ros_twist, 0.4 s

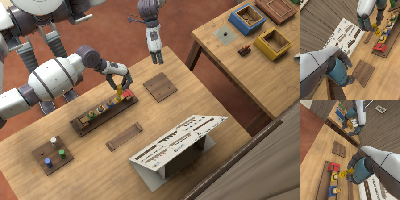R 608 148 172, 30 -3 -95, 34 94 8, 16, tips 22 39 153, 30 75 154, 6 77 154. L 567 391 190, 16 21 -96, -93 37 -7, 32, tips 21 -32 153, 30 -84 154, 6 -84 154. Base. Camera 1194 -291 1449, -31 36 -88, 57 81 14

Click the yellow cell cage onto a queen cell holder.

right_twist: {linear: {x: -0.001, y: 0.000, z: -0.056}, angular: {x: 0.00, y: 0.00, z: 0.00}}
right_gripper: {position: 0.001}
right_thumb: {thumb_x: 0.000, thumb_y: 0.000, thumb_z: 0.000}
right_index: {index_x: 0.000, index_y: 0.000, index_z: 0.000}
right_middle: {middle_x: 0.000, middle_y: 0.000, middle_z: 0.000}
left_twist: {linear: {x: 0.000, y: 0.000, z: 0.000}, angular: {x: 0.00, y: 0.00, z: 0.00}}
left_gripper: {position: 0.032}
left_thumb: {thumb_x: 0.000, thumb_y: 0.000, thumb_z: 0.000}
left_index: {index_x: 0.000, index_y: 0.000, index_z: 0.000}
left_middle: {middle_x: 0.000, middle_y: 0.000, middle_z: 0.000}
cmd_vel: {linear: {x: 0.000, y: 0.000}, angular: {z: 0.000}}
